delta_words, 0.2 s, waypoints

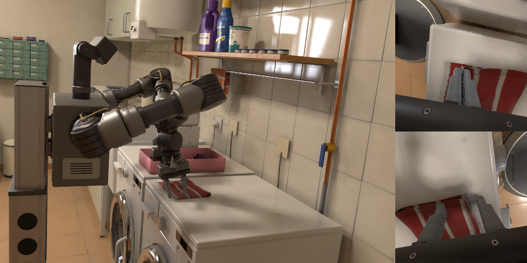R -36 500 1401, 20 98 7, -92 21 -34, 50. L -104 494 1575, 0 100 0, 94 0 35, 2. Base. Camera 1375, 2 18 98, 100 -8 0

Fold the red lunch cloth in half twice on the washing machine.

R right 0 L up 4 tipaway 0 close 2 B500500500
